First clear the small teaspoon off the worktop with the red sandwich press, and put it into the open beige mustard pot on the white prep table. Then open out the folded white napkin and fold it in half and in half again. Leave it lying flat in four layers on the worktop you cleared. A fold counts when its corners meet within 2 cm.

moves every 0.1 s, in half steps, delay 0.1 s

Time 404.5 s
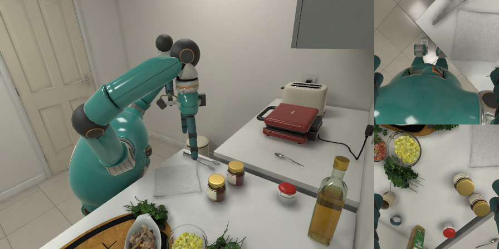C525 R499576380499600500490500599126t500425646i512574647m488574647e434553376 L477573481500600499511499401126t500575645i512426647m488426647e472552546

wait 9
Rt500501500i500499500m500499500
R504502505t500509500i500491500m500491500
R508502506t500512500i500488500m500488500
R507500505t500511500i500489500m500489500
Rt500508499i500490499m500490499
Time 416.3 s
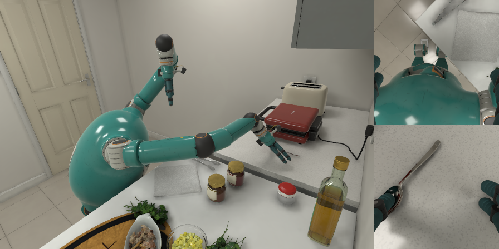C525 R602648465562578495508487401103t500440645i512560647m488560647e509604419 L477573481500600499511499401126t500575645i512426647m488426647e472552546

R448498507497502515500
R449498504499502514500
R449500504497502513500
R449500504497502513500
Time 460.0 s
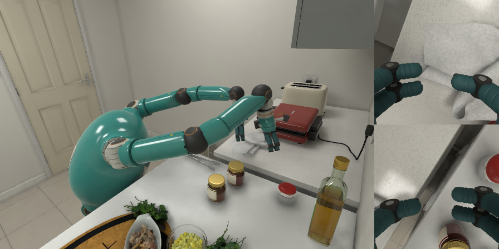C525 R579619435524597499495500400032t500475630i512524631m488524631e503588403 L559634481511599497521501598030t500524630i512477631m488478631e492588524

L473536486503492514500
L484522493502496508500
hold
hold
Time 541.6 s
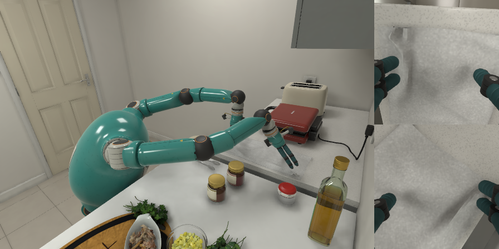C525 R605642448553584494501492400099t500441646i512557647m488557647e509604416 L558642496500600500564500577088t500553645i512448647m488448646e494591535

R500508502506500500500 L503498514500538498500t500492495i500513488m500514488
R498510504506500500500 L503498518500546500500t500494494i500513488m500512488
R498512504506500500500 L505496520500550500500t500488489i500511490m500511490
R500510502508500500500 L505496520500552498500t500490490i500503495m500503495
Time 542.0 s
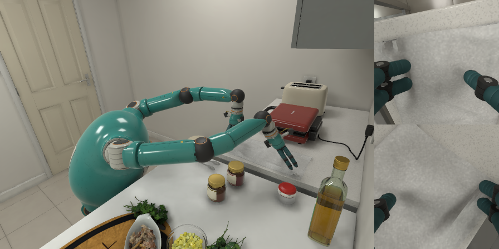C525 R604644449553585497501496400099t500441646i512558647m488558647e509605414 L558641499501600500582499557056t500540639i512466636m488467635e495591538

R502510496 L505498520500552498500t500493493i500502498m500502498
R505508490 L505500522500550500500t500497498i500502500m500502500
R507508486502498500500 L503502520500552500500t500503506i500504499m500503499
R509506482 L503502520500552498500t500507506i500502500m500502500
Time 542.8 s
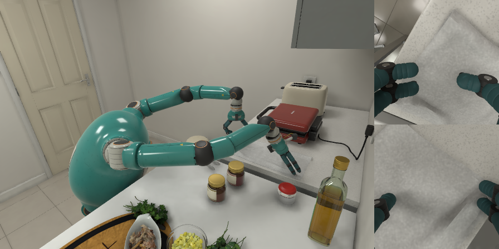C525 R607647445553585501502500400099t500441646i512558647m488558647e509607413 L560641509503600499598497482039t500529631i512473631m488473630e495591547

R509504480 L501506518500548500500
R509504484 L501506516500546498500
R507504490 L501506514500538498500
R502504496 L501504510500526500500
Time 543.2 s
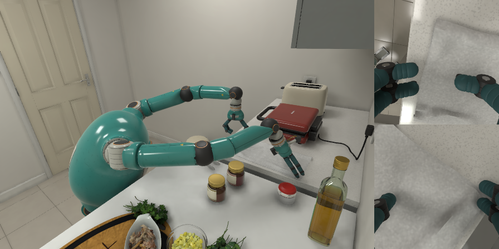C525 R609648441552585501502500400099t500441646i512558647m488558647e509608413 L560642512504600498585496447038t500528629i512473631m488473630e495592552

R500504498 L500502504500514500500
hold
hold
hold
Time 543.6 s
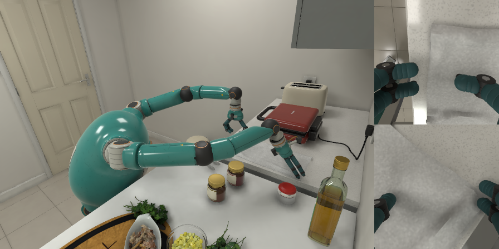C525 R609649441553585501502500400099t500441646i512558647m488558647e509608413 L561643514504600497577496437038t500528629i512473631m488473630e495593553

hold
R496480504510514507500t500505500i500495500m500495500 L502504498
R485458511517530513500t500512500i500488500m500488500 L502508498500498502500
R464452530519544515500 L500508498
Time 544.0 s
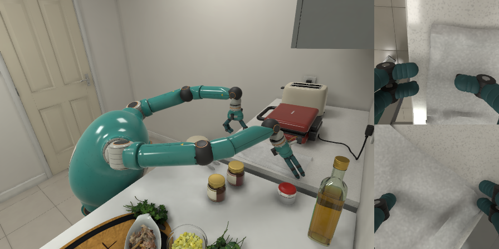C525 R609647441551586501498502400098t500442646i512557647m488557647e509607415 L561643514504600497577496437038t500528629i512473631m488473630e495593553

R443462545519554517500i500488497m500488497 L500508498502500502500
R431472552519560519500t500504499i500488490m500488490 L502510498
R425478556519562519500t500504498i500490489m500490489 L502510498502500502500
R423480560519564519500t500505494i500496493m500496493 L502508500502500502500
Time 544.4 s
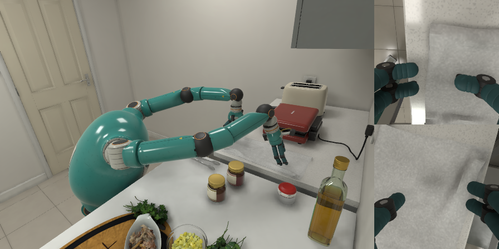C525 R597639449540592496459514410071t500453646i512541643m488541643e509601418 L561645513502600498578497437038t500528629i512473631m488473630e495594551

R423480560519564519500t500508491i500497495m500497495 L500508500502500502500
R423486558519562519500t500505494i500498497m500498497 L500510498502500502500
R421490558519562519500t500504494 L500510498502500502500
R421496558517564517500t500503495 L502508500502500502500
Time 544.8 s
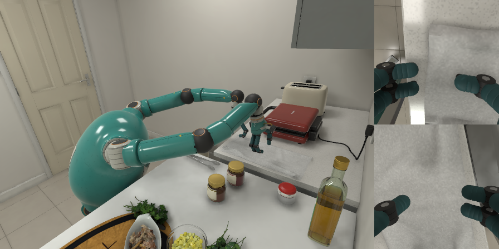C525 R580635462525597494420517442056t500461638i512534634m488534634e508599420 L561647513500600500578500437038t500528629i512473631m488473630e496596549

R419500558513566515500t500503498i500499500 L500508500
R419506560511566513500t500503501i500497499m500497499e500492506 L500510500
R419514560509566511500t500500499i500500499m500501500e498480504 L500510500
R419518558509568511500t500500498i500501500m500501500e500488506 L500508498
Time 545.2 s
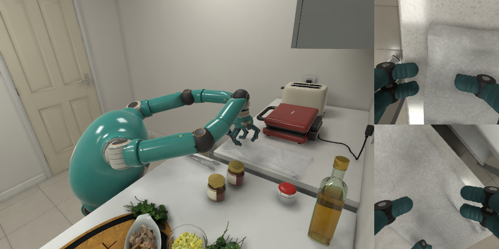C525 R562635474513599495401512489051t500465635i512533634m488533633e509598421 L561649513499600500578501437038t500528629i512473631m488473630e496597548

R419522558509568511500t500499497e498490504 L500508500
R421520556509564511500e500492508 L502506500
R425518552507560510500e501502512 L500508500
R440518541507550510500e502508506 L500508498
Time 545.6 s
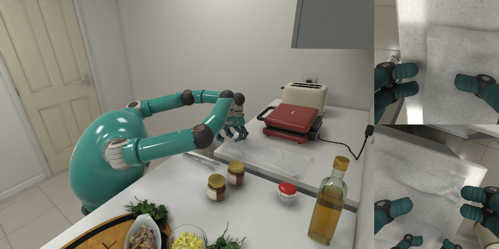C525 R544639487505600497408506538052t500465632i512534633m488534633e508596422 L561651513499600500578501437038t500528629i512473631m488473630e496597548

R456512530506536506500 L500504500
R477506515502520504500 L500504500
hold
R500500500
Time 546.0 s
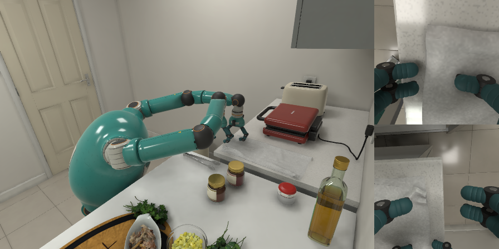C525 R533642493500600500422500563052t500465632i512534633m488534633e508597424 L561652513499600500578501437038t500528629i512473631m488473630e496598548

hold
R500502500t500498503i500504505m500504505 Lt500501500i500499500m500499500
R492508504502500500500t500494510i500509512m500509512 L500502500
R484514507t500492512
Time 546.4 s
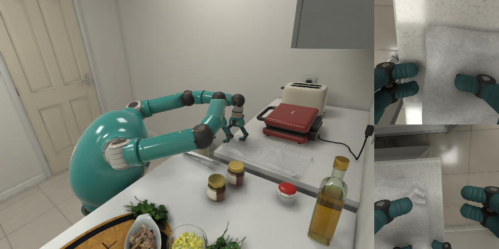C525 R533642493500600500422500563053t500464632i512535635m488535634e508597424 L561652513499600500578501437038t500528629i512473631m488473630e496598548

R482516507 L500504500
R484516507 L500504500
R492516508 L500504500
R500514508
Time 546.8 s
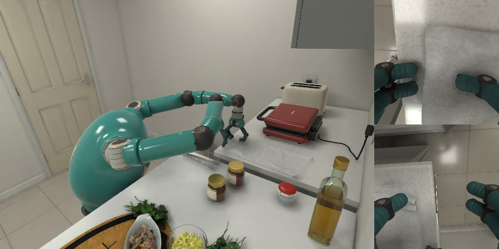C525 R530646495500600501422500563070t500456645i512543645m488543645e509598423 L561653513499600500578501437039t500529629i512472631m488472630e496598548

R504514508 L500502500
R506512508 L500502500
R508512508 L500504500
R508510508
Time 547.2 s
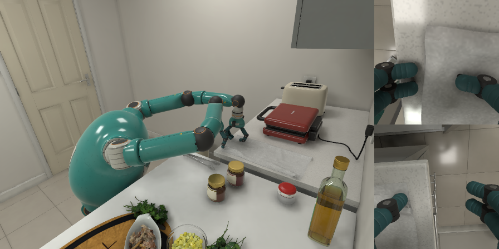C525 R530649496500600500422499563070t500456645i512543645m488543645e509600425 L561653513499600500578501437039t500529629i512472631m488472630e496599548

R504506506
hold
hold
hold
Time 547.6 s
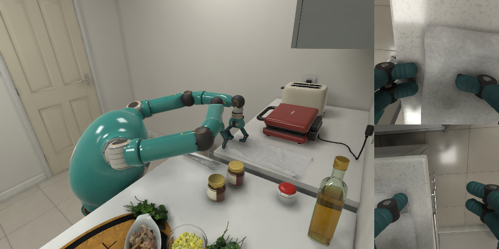C525 R531650498500600500422499563069t500456645i512543645m488543645e509601426 L561654513499600500578501437039t500529629i512472631m488472630e496599548

L500504502
L500508502
L498510500
L500500500
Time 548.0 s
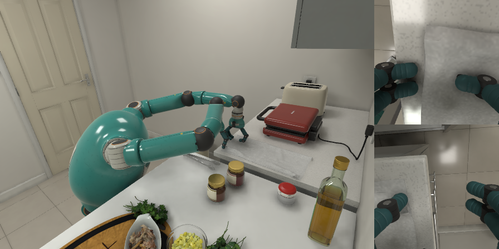C525 R531650498500600501422499563069t500456645i512543645m488543645e509601426 L561654513500600500578500437039t500529629i512472630m488472630e496599549

Lt500501501
hold
hold
hold
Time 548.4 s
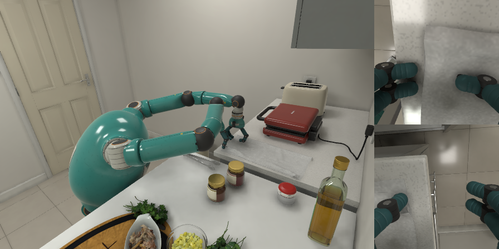C525 R531650498500600501422499563069t500456645i512543645m488543645e509601426 L561654513499600500578501437039t500529629i512472631m488473630e496599549

Lt500500501
Rt500499501i500501501m500501501
hold
R500502500 Lt500501501
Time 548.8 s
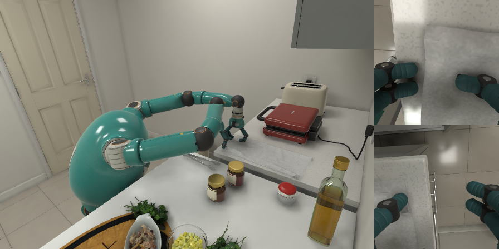C525 R531650498500600501422499563070t500456645i512543646m488543645e509601426 L561654513500600500578501437039t500529629i512472631m488473630e496599549

hold
R500504500
hold
hold
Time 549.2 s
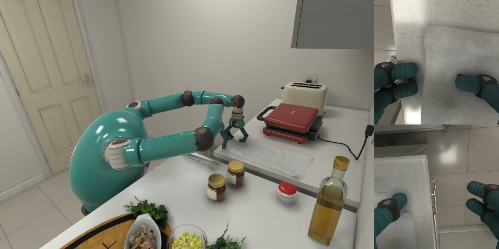C525 R531651498500600501422499563072t500455645i512544646m488544646e509601426 L561654513500600500578501437039t500529629i512472631m488473630e496599549

R496502496
R494502492
R492502492t500500499
R492502492
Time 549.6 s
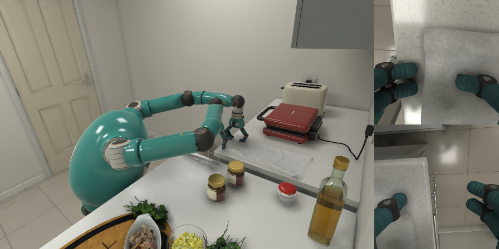C525 R530651497500600500422500563072t500455645i512544646m488544646e509601425 L561654513500600500578501437039t500529629i512472631m488473630e496599549

R492502492
R492502492
R492502492
R494502492
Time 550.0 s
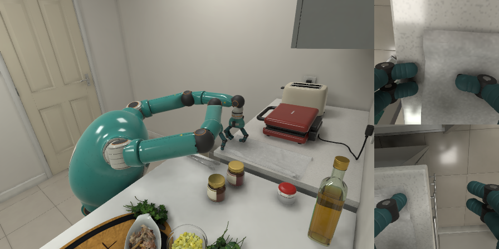C525 R528651495500600501422500563072t500455644i512544646m488544646e509601423 L561654513500600500578501437039t500529629i512472631m488473630e496599549

Rt500500501
hold
hold
Lt500502501
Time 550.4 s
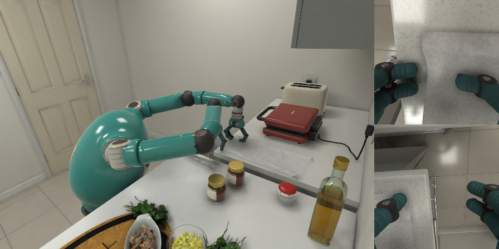C525 R528651494500600501422500563072t500455645i512544646m488544646e509601421 L561654513500600500578501437039t500529629i512472631m488473630e496599549

R500498500t500504495i500495493m500494493
R500486500t500509490i500488484m500487484
R502476500t500512485i500488486
R510474499498500500500t500510489i500490491m500490491 Lt500501501
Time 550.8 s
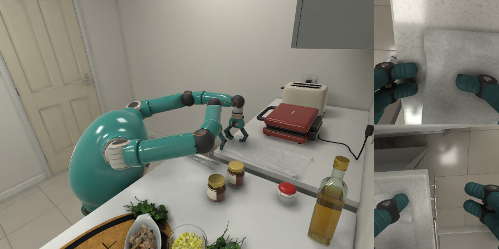C525 R528649494500600500422500563060t500460641i512537640m488537640e509600422 L561654513500600500578501437040t500529629i512472631m488473630e496599549

R520478499t500507493i500497497m500497497
R530486500498500498500i500497499m500497500 L500502500
R538492500t500502501m500499500
R538494500498500498500t500495506i500496499m500496499
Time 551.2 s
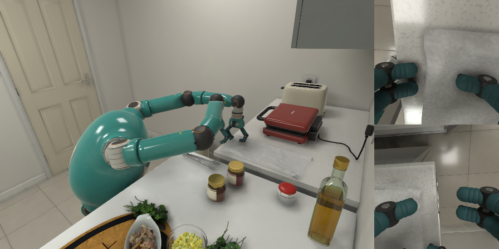C525 R532645494500600499422501563041t500471629i512529631m488529631e509598424 L561654513500600500578501437040t500529630i512472631m488473630e496599549

R538496498498500496500t500498503i500499500m500499500
R538496498498500496500t500502498
R534496500498500498500
R520496501
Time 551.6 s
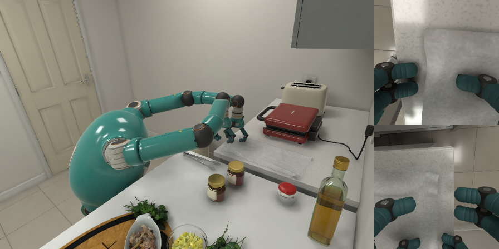C525 R540644494502600498422503563040t500469632i512527631m488527631e508597427 L561654513500600500578501437040t500529630i512472631m488473630e496599549

hold
hold
R502504498t500499500m500501500
R507520488498500498500
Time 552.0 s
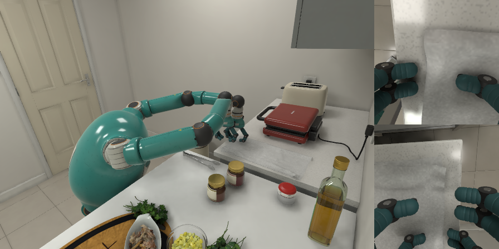C525 R543643494503600497422504563038t500472630i512527631m488527631e508597429 L561654513500600500578501437040t500529630i512472631m488473630e496599549

R509536478496500496500
R509538476498500496500
R507532480498500496500 Lt500500501
R501526486
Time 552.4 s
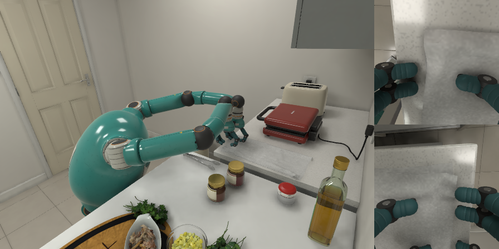C525 R544649490505600496422506563039t500471630i512527631m488528631e509600425 L561654513500600500578501437040t500529630i512472631m488473630e496599549

R496518492
hold
hold
R500500500
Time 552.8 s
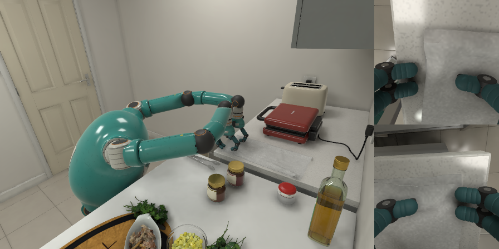C525 R544653488506600495422508563039t500471630i512527631m488528631e509601423 L561654513500600500578500437039t500529630i512472631m488473630e496599549

Lt500501500
R500502500
R500504500
R500508500
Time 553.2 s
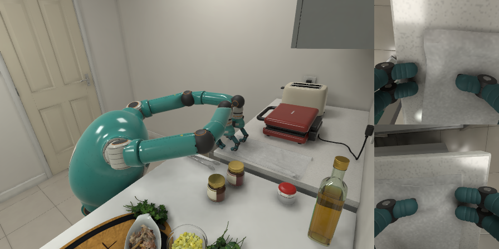C525 R544653488506600495422508563039t500471630i512527631m488528631e509602423 L561654513500600500578501437040t500529629i512472631m488473630e496599549

R500510500
R500508500
R500506500i500501500
R500500500 Lt500500501
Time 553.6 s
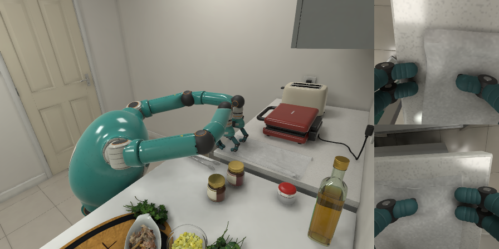C525 R544654488506600495422507563039t500471630i512527630m488527630e509602423 L561654513500600500578501437040t500529629i512472631m488473630e496599549

Ri500502501
L500500500
hold
hold
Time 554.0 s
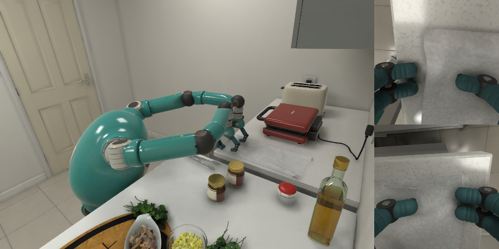C525 R544654488506600495422507563039t500471630i512527630m488527630e509602423 L561654513500600500578501437039t500529630i512472631m488473630e496599549

hold
Rm500501501
R500496500
R500486500
